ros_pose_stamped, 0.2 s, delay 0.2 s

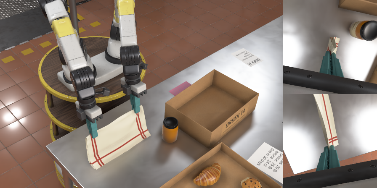R 543 -370 142, 15 0 -99, 99 0 15, 2. L 541 -149 141, 14 0 -99, 99 0 14, 2. Camera 1466 -942 1281, -57 50 -65, 65 76 1
right_pose: {position: {x: 0.5427, y: -0.3700, z: 0.1420}, orientation: {x: 0.706, y: 0.705, z: 0.053, w: 0.050}}
right_gripper: {position: 0.0023}
left_pose: {position: {x: 0.5409, y: -0.1493, z: 0.1411}, orientation: {x: 0.706, y: 0.705, z: 0.051, w: 0.050}}
left_gripper: {position: 0.0023}

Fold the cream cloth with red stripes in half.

right_pose: {position: {x: 0.4797, y: -0.3699, z: 0.0838}, orientation: {x: 0.701, y: 0.700, z: 0.100, w: 0.097}}
right_gripper: {position: 0.0013}
left_pose: {position: {x: 0.4789, y: -0.1482, z: 0.0820}, orientation: {x: 0.700, y: 0.700, z: 0.099, w: 0.097}}
left_gripper: {position: 0.0000}
